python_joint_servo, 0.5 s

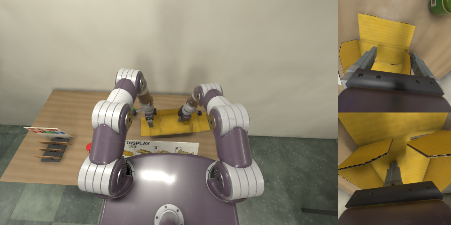R joints -9 67 36 55 37 26 -122, 473 -66 18, -3 26 -97, -99 -12 0, 0. L joints -7 64 21 80 0 14 -76, 460 140 47, 0 0 -100, 99 13 0, 94. Torso joints 855. Base. Camera 6 3 915, 51 1 -86, 3 -100 0
right.servo_j([-0.153, 1.169, 0.627, 0.965, 0.637, 0.453, -2.125])
right.gripper.move(0.000)
left.servo_j([-0.121, 1.124, 0.374, 1.400, 0.007, 0.242, -1.328])
left.gripper.move(0.094)
torso.move(0.855)
base.move(0.000, 0.000, 0.000)

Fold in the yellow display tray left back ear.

right.servo_j([-0.153, 1.205, 0.620, 0.937, 0.643, 0.453, -2.132])
left.servo_j([-0.238, 1.074, 0.424, 1.476, -0.023, 0.170, -1.184])
torso.move(0.854)
